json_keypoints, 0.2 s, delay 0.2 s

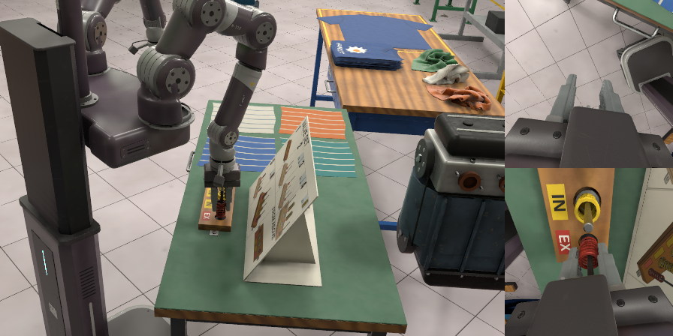R 220 -210 882, 0 -1 -100, 81 -58 0, 26. L 446 385 998, 7 -6 -100, -58 -82 0, 36. Base. Camera -600 -1136 1732, 61 61 -51, 73 -68 6
{"right": {"points": [219.4, -209.1, 1002.1, 200.7, -196.3, 882.0, 238.5, -223.2, 882.2]}, "left": {"points": [437.7, 391.6, 1117.8, 430.3, 362.1, 998.5, 462.4, 407.6, 998.2]}, "base": [0.0, 0.0, 0.000]}

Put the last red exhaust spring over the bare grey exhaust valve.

{"right": {"points": [219.1, -209.4, 997.3, 202.4, -198.0, 877.2, 236.5, -222.2, 877.4]}, "left": {"points": [437.4, 391.6, 1117.9, 430.1, 362.1, 998.5, 462.1, 407.6, 998.3]}}
